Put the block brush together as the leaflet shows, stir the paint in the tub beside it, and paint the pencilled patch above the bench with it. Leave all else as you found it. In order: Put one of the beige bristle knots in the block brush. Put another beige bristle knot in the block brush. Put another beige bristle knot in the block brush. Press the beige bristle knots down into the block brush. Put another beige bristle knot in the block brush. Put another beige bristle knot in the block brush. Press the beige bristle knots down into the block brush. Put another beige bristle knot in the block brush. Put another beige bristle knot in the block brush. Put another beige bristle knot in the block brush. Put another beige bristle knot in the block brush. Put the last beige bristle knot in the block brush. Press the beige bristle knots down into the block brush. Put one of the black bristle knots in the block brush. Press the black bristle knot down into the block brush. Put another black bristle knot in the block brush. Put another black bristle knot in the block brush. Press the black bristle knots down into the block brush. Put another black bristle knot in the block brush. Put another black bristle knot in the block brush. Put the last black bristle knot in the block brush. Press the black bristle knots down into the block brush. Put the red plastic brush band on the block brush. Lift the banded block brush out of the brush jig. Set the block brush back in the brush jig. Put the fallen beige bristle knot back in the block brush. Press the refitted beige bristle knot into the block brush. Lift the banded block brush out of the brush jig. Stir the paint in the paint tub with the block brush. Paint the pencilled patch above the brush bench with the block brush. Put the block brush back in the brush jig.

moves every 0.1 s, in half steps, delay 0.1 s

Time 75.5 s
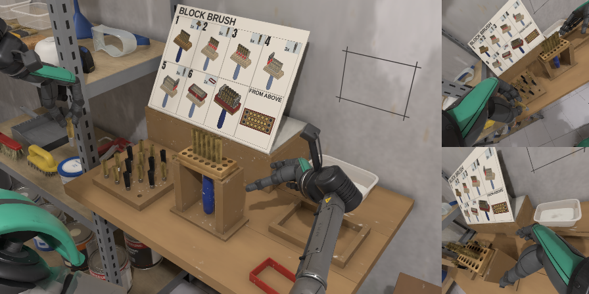C532 R520634440421547540552517584096t515488623i521606624m504606625r488607622l472604602e509616324 L420603447499600500438500421004t515463624i524442626m506444625r490457556l478458551e322563452

L452512535
L435516545t500489497i498508498m500504499
L430518550
L428520554
L430520554
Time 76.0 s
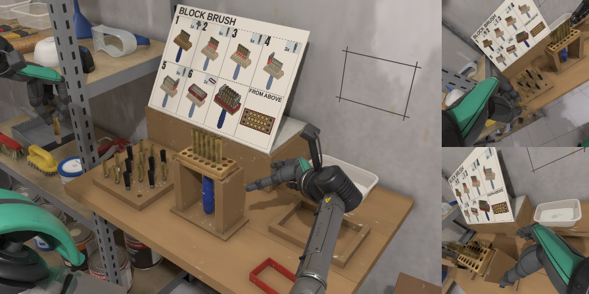C532 R520634440421547540552517584096t515488623i521606624m504606625r488607622l472604602e509616324 L408606456500600500438500421005t515463624i524442626m506444626r490457556l478458551e309575446

L434518551e453556450
L443516542
L465508525
hold
hold
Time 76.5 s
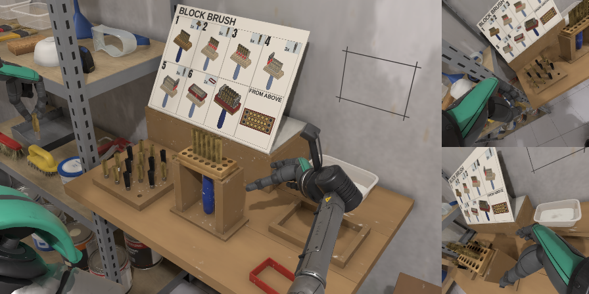C532 R519634440421547540552517584096t515488623i521606624m504606625r487607622l472604602e508615324 L393611468500600500438499422005t515463625i524443626m506444626r490457556l478458551e298590434

hold
hold
hold
hold
L500500498
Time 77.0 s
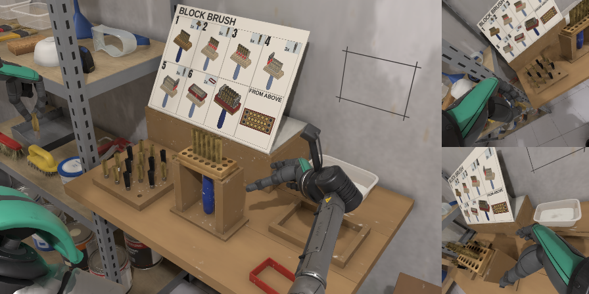C532 R520634440421547540552517584096t515488623i521606624m504606625r488607622l472604602e508615324 L393611468499600500438499421005t515463625i524443626m506444626r490457556l478458551e298589435

hold
hold
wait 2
Le502508502
Le505516505
hold
